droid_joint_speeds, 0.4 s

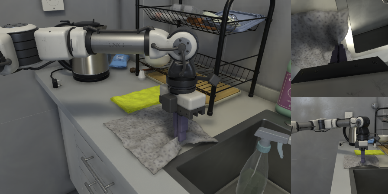R joints -4 90 87 95 -94 -89 -43, 613 -384 34, -6 -6 -100, -75 -66 8, 3. Torso joints 557. Camera 125 -369 379, 88 13 -45, 15 -99 1

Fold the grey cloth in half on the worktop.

[-0.23, -0.04, -0.19, -0.10, -0.26, 0.00, 0.28, 1.00, -0.001]
